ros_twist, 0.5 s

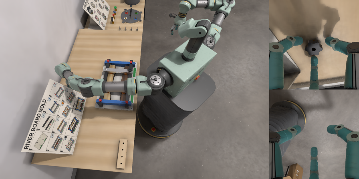R 334 -354 170, 0 0 -100, -29 -96 0, 64, tips 0 -40 147, 35 20 147, -35 20 146. L 540 553 22, 0 0 -100, 84 -54 0, 56, tips 0 36 146, 31 -18 147, -31 -18 147. Base. Camera -154 519 1002, 34 -27 -90, -65 -76 -1

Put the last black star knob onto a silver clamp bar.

right_twist: {linear: {x: 0.000, y: 0.000, z: 0.000}, angular: {x: 0.00, y: 0.00, z: 0.00}}
right_gripper: {position: 0.064}
right_thumb: {thumb_x: 0.000, thumb_y: 0.000, thumb_z: 0.000}
right_index: {index_x: 0.000, index_y: 0.000, index_z: 0.000}
right_middle: {middle_x: 0.000, middle_y: 0.000, middle_z: 0.000}
left_twist: {linear: {x: 0.000, y: -0.001, z: -0.003}, angular: {x: 0.00, y: 0.00, z: 0.00}}
left_gripper: {position: 0.044}
left_thumb: {thumb_x: 0.000, thumb_y: -0.008, thumb_z: -0.001}
left_index: {index_x: -0.010, index_y: 0.006, index_z: -0.002}
left_middle: {middle_x: 0.009, middle_y: 0.005, middle_z: -0.002}
cmd_vel: {linear: {x: 0.000, y: 0.000}, angular: {z: 0.000}}
